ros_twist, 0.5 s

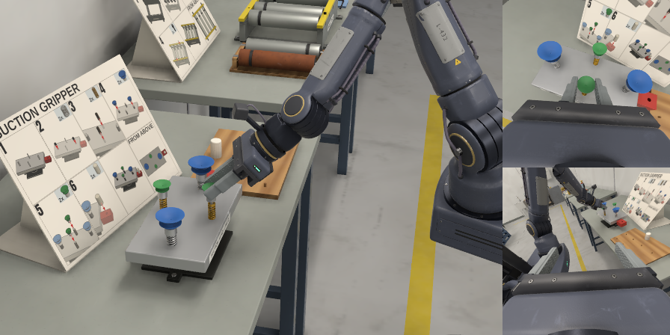R 394 -135 320, -13 95 -27, 98 8 -20, 110. L 462 508 154, 60 46 -65, 61 -79 0, 32. Camera -351 1575 951, 49 -72 -49, -82 -57 1

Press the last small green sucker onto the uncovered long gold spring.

right_twist: {linear: {x: -0.001, y: 0.000, z: 0.000}, angular: {x: 0.00, y: 0.00, z: 0.00}}
right_gripper: {position: 0.110}
left_twist: {linear: {x: -0.001, y: -0.001, z: -0.024}, angular: {x: 0.00, y: 0.00, z: 0.00}}
left_gripper: {position: 0.019}
